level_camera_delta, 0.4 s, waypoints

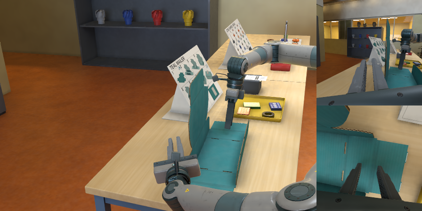R 270 695 1436, -14 99 -10, 31 14 94, 41. L 25 565 1053, 0 -9 100, 98 -19 -2, 15. Base. Camera 1511, -2 38 92, 100 5 0

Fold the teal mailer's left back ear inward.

R484501453505499494517 L477504495498468482485 B500500500
